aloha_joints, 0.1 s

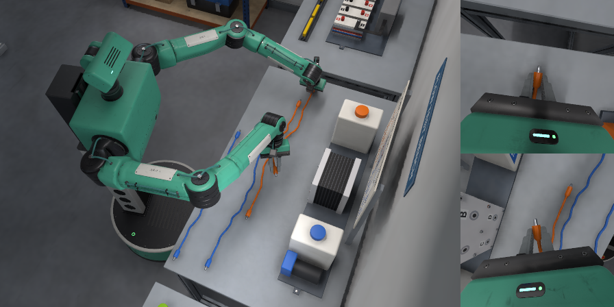R joints 101 9 -105 77 -92 97 -43, 662 -45 150, 12 -37 -92, -95 -32 0, 16. L joints 85 40 -101 57 71 -78 99, 762 483 15, 9 38 -92, 97 -24 0, 16. Torso joints 635. Base. Camera 748 -791 1564, -17 48 -86, 97 22 -7
[1.478, 0.692, -1.767, 0.997, 1.237, -1.357, 1.726, 0.15, 1.761, 0.156, -1.831, 1.348, -1.608, 1.688, -0.743, 0.15, 0.635, 0.000, 0.000, 0.000]

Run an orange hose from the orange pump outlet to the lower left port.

[1.497, 0.700, -1.759, 1.013, 1.238, -1.379, 1.723, 0.00, 1.771, 0.158, -1.826, 1.353, -1.606, 1.693, -0.759, 0.00, 0.635, 0.000, 0.000, 0.000]
